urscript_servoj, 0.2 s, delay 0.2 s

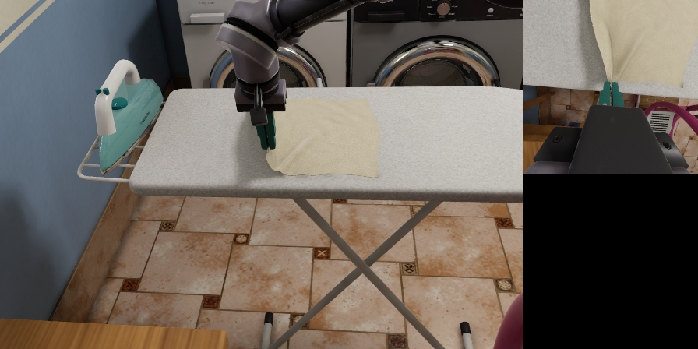R joints -73 62 -8 60 -26 64 57, 542 611 962, 25 -1 -97, 1 -100 1, 2. Camera -301 474 1554, 78 14 -62, 12 -99 -8
servoj([-1.2810, 1.0754, -0.1364, 1.0411, -0.4502, 1.1129, 0.9932])
rq_move(248)

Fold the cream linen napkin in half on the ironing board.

servoj([-1.1297, 0.9005, -0.0347, 1.3612, -0.3579, 0.9753, 0.8555])
rq_move(238)
